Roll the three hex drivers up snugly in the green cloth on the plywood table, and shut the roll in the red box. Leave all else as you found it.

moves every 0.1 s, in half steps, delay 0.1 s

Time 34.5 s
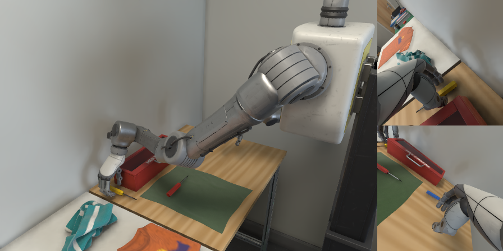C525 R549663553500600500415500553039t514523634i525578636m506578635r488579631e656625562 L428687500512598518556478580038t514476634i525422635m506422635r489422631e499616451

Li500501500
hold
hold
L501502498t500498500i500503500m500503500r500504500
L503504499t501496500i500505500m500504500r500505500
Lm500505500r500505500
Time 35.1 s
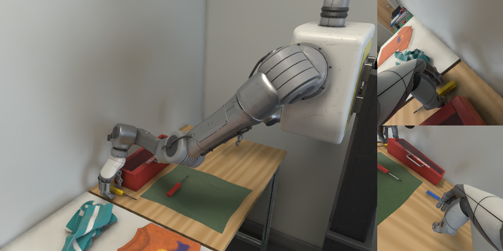C525 R549663553500600500415500553039t514523634i525578636m506578635r488579631e656625562 L428689500512598518556479580036t514476634i525423635m506423635r489423631e499616451

L503504499t500497500i500504500m500504500r500505500
Lt500497500i500504500m500504500r500505500
Lt500497500i500504500m500505500r500505500
Lt500497500i500504500m500505500r500505500
Lt501497500i500503500m500505500r500505500
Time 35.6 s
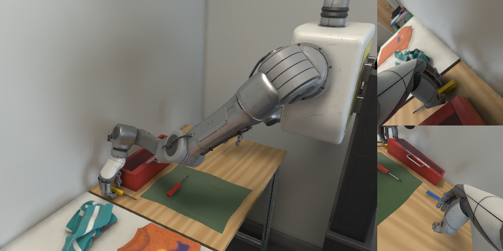C525 R549663553500600500415500553039t514523634i525578636m506578635r488579631e655625562 L428690500512598517556479580024t515471634i525431635m506430635r489431631e499616452

Lt501496500i500503500m500505500r500505500
Lt500501500i500501500m500505500r500505500
Lt500498500i500499500m500500499r500502500
Lt501492498i500502499m500500499
Lt501486496i500504499m500501499
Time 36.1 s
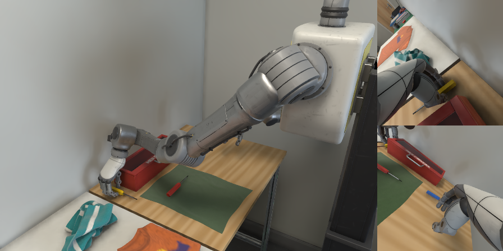C525 R549663553500600500415500553039t514523634i525578636m506578635r488579631e656625562 L428690500512598518556479580019t515470634i524434635m506436635r489438632e499616452

Lt501486496i499506498m500503499r500503499
Lt501487497m500504499
Lt501488497i499507498
L502500497t501488497
Lt501487497
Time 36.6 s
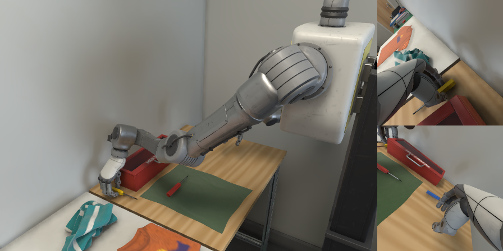C525 R549663553500600500415500553039t514523634i525578636m506578635r488579631e656625562 L428690500512598518556479580016t516467634i524434635m507435635r489438632e500616452

Lt501487497r500503499
Lt501487496
Lt501487496
Lt501487496
Lt501487496
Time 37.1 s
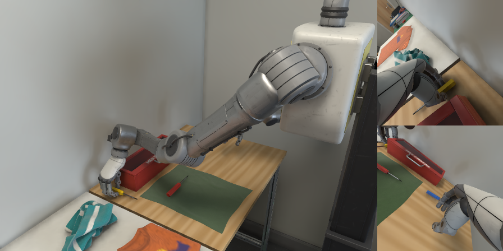C525 R549663553500600500415500553039t514523634i525578636m506578635r488579631e656625562 L428690500512598518556479580016t516467634i524434635m507435635r489438632e500616452

Lt501487496
Lt500487497
Lt500487497
Lt500487497
Lt500487496
Lt500487496
Lt500487496
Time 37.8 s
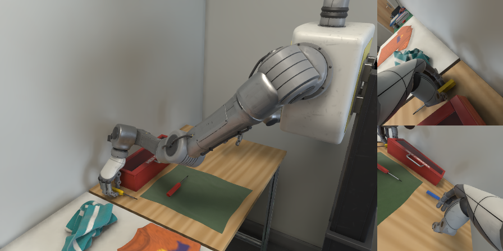C525 R549663553500600500415500553039t514523634i525578636m506578635r488579631e656625562 L428690500512598518556479580016t516467634i524434635m507435635r489438632e500616452

L502498497t500487496
L502492497t500487496
L502480497t500487496
L501462498t500487496
L501450498t500487496
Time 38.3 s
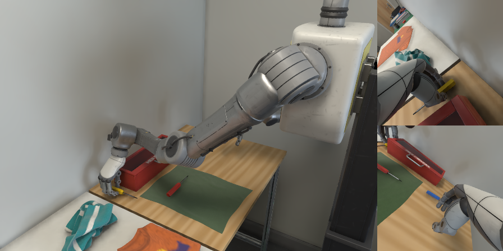C525 R549663553500600500415500553039t514523634i525578636m506578635r488579631e656625562 L428688500512598518556479580016t516467634i524434635m507435635r489438632e500617451

L509442500t500487496
L521440503500502500500t500487496
L550452510498512499500t500487496e514520480
L578470517498522499500t500488496
L589484518500538500500t500488496
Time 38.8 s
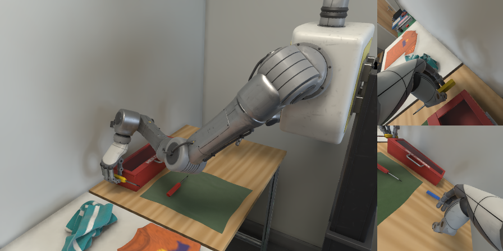C525 R549663553500600500415500553039t514523634i525578636m506578635r488579631e656625562 L433674501512598517559479578016t516467634i524434635m507435635r489438632e501620446

L590494524501556498500t499492498i499510497m500506497r500505498
L594504528499562497500t498495499i499511497
L591504526499562497500t499493499i499512497e522524457
L589502525501562498500t498493498r500500501e506514453
L590504524501564498500t498496499i499512496m500501500r500499501e501510454
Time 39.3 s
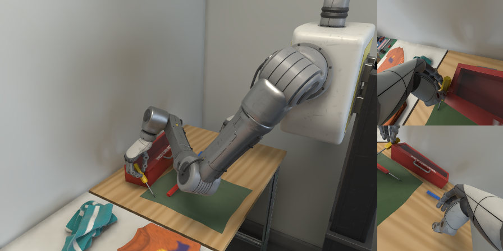C525 R549663553500600500415500553039t514523634i525578636m506578635r488579631e655625562 L454672506517598510586480548010t517461632i525432636m507437634r489442630e510630434

L591502522501562498500t498497499e503510463
L595502524499562497500t498497499r500499500
L594504526500564496500t498496499
L593504523502564497500t498494498r500501500
L589502521501562498500t500491497i499504499m500501500
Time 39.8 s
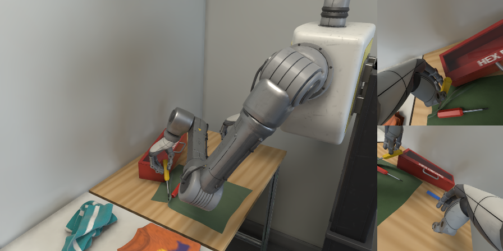C525 R549663553500600500415500553039t514523634i525578636m506578635r488579631e655625562 L481672512520598497597480487007t517462633i524438634m507439633r489440631e511633424

L589504518501558498500t500494498e492496486
L587522517501546498500t498509503i501492503m500498502
L581540516501530498500t498507504i501497503m500501502r500503500
L560542511501516498500t499504503m500503501
L537530507t500497501i500504500m500505500
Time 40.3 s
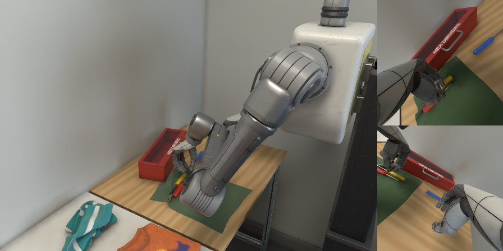C525 R549663553500600500415500553039t514523634i525578636m506578635r488579631e655625562 L502676517517598489582480447006t517460632i524438634m507439635r489442631e513634421

L518516501t501495500i500505500m500505500
Lt501495500i500505500
L501500498t501495500i500505500
Li500502500
R499498497t500502500i500497500m500498500r500499500 L498498495t500495498i499504498m500502499
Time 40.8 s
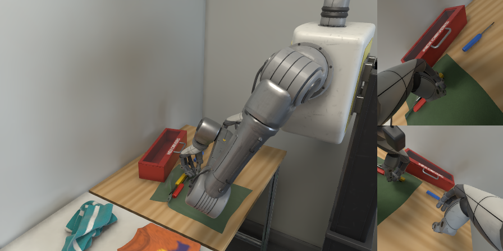C525 R549663553500600500415500553039t514523634i525578636m506578635r488579631e655625562 L509681519517598488580479443000t517457634i525443636m507445635r489444631e516635422

R483498497502498504500t501505500i500494500m500495500r500495500 L488494481502500504500t501489496i499507497m500503498
R463500497504494509500i500494500m500495500 L473492462505498507500t501486495i498509497m499504498
R439502498506490515500t501505500i500494500m500495500r500495500 L455488438508498509500t501487495e479492431
R419502500510486519500t501504500i500496500m500495500r500495500 L440486420509498512500t501488495i498508497e474486407
R408502501510482522500t501504500 L433484411510496515500t501488495e479482399
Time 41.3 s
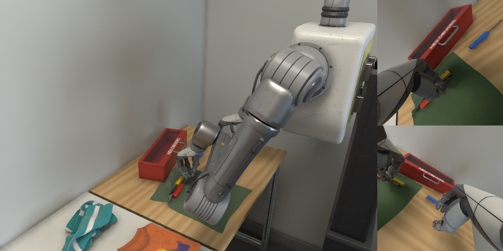C525 R541663554494600503413493549028t515528634i525571636m506573635r489573631e651627562 L503680511512599492581485443000t518454634i525445636m506446635r489444631e513635412

R402502502511482525500i499497499m500499499 L431482408512496516500t501488496e485476393
R401502501510482527500t500507498i499495498m500498499 L430482405511498518500t501488496e489470390
R403502500510482527500t500501500i499500500m500499500 L432484406511498518500t501488496e496464394
R409504502509482526500t500502499i500499500 L437486412512496516500t501488496e500462403
R424504500509486521500t500505499i500497500m500499500 L445486423510496515500t501488496
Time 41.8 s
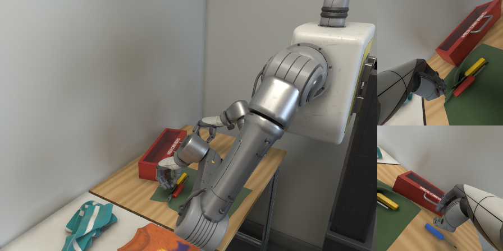C525 R516664554474596509410473534016t516535633i524566634m506568635r489570631e636631563 L485676490499600501583502444000t518454634i525445636m506447635r489444631e510627383

R444502501507490516500t500498500i501501500m500501500 L457490441507498511500t501488495
R465498501503492511500t499497501m500501500 L472492461505498507500t501489496
R485498503501496507500 L488496481t501489496
L498498495t501488495
Lt501488495
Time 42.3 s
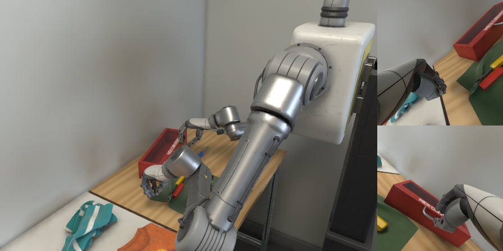C525 R499665555460591511412459523019t516533634i525568635m506569635r489570631e628633561 L472673474489599508584514447000t518454634i525444636m506447635r489444631e511621368

Lt501488495
R501498498 Lt501488496
Lt501488496
R497508501t500502500r500499500 Lt501488496
R487524502500502500500t500506499i499498500m500499500 Lt501488495
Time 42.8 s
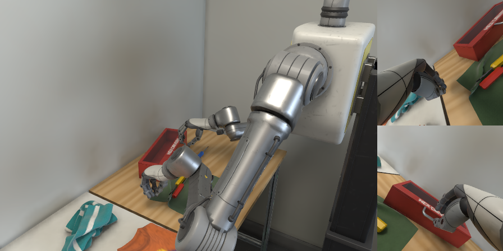C525 R498665555459591511412458523019t516533634i525568635m506569635r489570631e628633560 L472673473488599508584514447000t518453634i525444636m506447635r489444631e511621368

R485532503t500500501i500500501 Lt501489496
R485530503t500498500 Lt501489496
R487528502i500501500e485506489 Lt501488495
R491526504t500499500e487504490 Lt501488495
R495518502e491504492 Lt501488495
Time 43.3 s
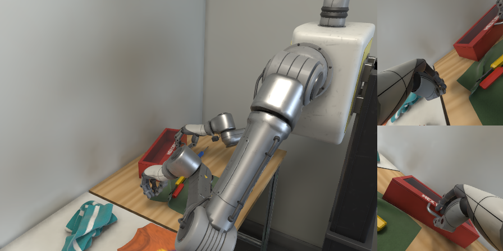C525 R494673555460591511412458524018t516533634i525568636m506568635r489569631e624635556 L472673473488599508584514447000t518453634i525444636m506447635r489444631e511621368

Re495502497 Lt501488496
Rm500504502 Lt501488496
Lt501488496
Rm500505502 Lt501489496
Rm500506503 Lt501489496
Lt501489496
Rt500502500i500499500m500503502r500499500 Lt501489496
Rt501505500i500496500m500498501r500495500 Lt501489496
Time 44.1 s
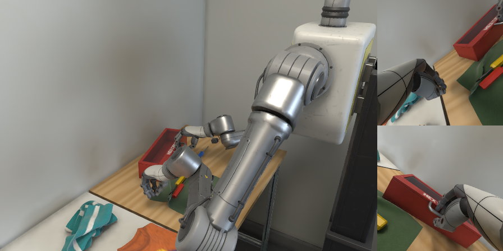C525 R494675555459590511413457524017t516533634i525568635m506565634r489569631e623636555 L472673473488599508584514447000t518453634i525444636m506447635r489444631e511621368

Rt501505500 Lt501489496
Rt501505500i500495500m500497501r500495500 Lt501489496
Rt501505500i500495500m500498501r500495500 Lt501489496
R502500501t501504500i500495500m500497501r500495500 Lt501489496
Rt500499500i500495500m500496501r500495500 Lt501489496
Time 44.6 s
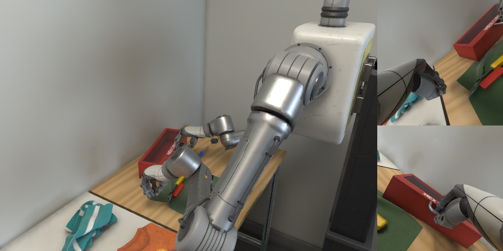C525 R493675556459591511413458524005t517539635i525562635m506560635r489562631e623636555 L472673473488599508584514447000t518453634i525444636m506447635r489444631e511621368

R502500501t500499500i500495500m500496500r500495500 Lt501489496
R500500500500502500500t501508498i500497499m500500499r500495500 Lt501489496
R493498492500508500500t502522492i498491495m500497497r500498500 Lt501489496
R485498482500514500500t504533485i497485492m500494496r500497500 Lt501489496
R478496478500516500500t504534483i497485492m500494497r500495498 Lt501489496
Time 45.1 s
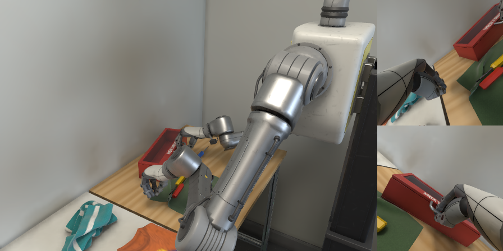C525 R493675555460591513414458527000t518545633i524555634m506553632r489555632e622637553 L472673473488599508584514447000t518453634i525444636m506447635r489444631e511621368

R477498476500516500500t503530485i496485493r500495498 Lt501489496
R476498473500516500500t503529485r500496498 Lt501489496
R476498470500514500500t503529485i499482492 Lt501489496
R476498466500512500500t503529485i499481491e463508463 Lt501489496
R475498463502508501500t503529485e464502482 Lt501489496
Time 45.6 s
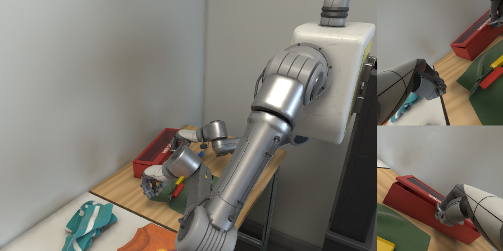C525 R487675549462591518418458540000t518548633i519558635m506551632r488549629e615641540 L472673473488599508584514447000t518453634i525444636m506447635r489444631e511621368

R474496457502504501500t503529485e463496497 Lt501489496
R476496461500504500500t503528485m500496498e462492506 Lt501489496
R477496459t503527485i494482492e462492506 Lt501489496
R477496459500502500500t503527485e464496495 Lt501489496
R478496462500502500500t503527485i495481491 Lt501489496
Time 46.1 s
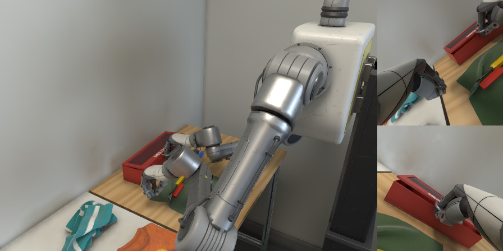C525 R480675539463590520421457544000t519550632i523559636m507552632r489549629e606641538 L472673473488599508584514447000t518453634i525444636m506447635r489444631e511621368

R479496465500502500500t503527485i500478490m499496499 Lt501489496
R486496476t503527486 Lt501489496
R496498491t503526486i494481491 Lt501489496
Rt503527486m500496498 Lt501489496
Rt503527485i496479490 Lt501489496
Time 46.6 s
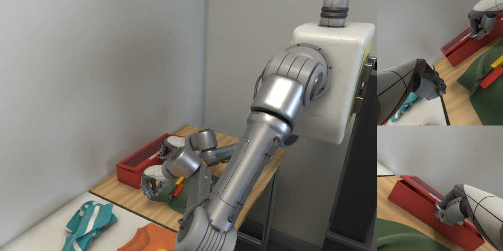C525 R476675534463590521421457545000t519551632i525558636m506551632r489549629e601641534 L472673473488599508584514447000t518453634i525444636m506447635r489444631e511621368

Rt502523488i498480491m500497499 Lt501489496
Rt501516493i498484494m500499500r500501501 Lt501489496
Rt501512495i500486495m500501501r500502501 Lt501489496
Rt501512495i502486495r500501501 Lt501489496
Rt501515493i498485494m500500499 Lt501489496
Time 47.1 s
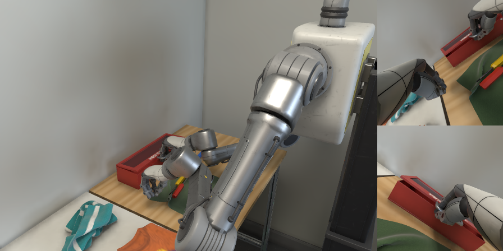C525 R476675534463590521421457545000t519550633i525559636m506551633r489550630e600641534 L472673473488599508584514447000t518453634i525444636m506447635r489444631e511621368

Rt501517492i497485493m500499499r500499500 Lt501489496
Rt502520490i496483492m500498499r500498499 Lt501489496
Rt502523488i496481491m500497498 Lt501489496
Rt503526486i496479490m500496498r500498499 Lt501489496
Rt502519491i499482493m500498500r501500500 Lt501489496
Rt502519491m500498500 Lt501489496
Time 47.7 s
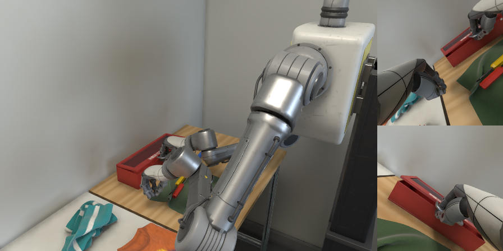C525 R476675533463590521421457545000t519551632i523559636m506550632r489548629e600641534 L472673473488599508584514447000t518453634i525444636m506447635r489444631e511621368

Rt501516493i497484494m500499500r500501501 Lt501489496
Rt502519491i497482493m500498499 Lt501489496
Rt501516492i497484493m500499499 Lt501489496
Rt502519490i496483492r500499499 Lt501489496
Rt502523488i496481491m499497498r500498499 Lt501489496
Rt502521490i497482492m499498499 Lt501489496
Rt501516493i496485494m500499500r500501500 Lt501489496
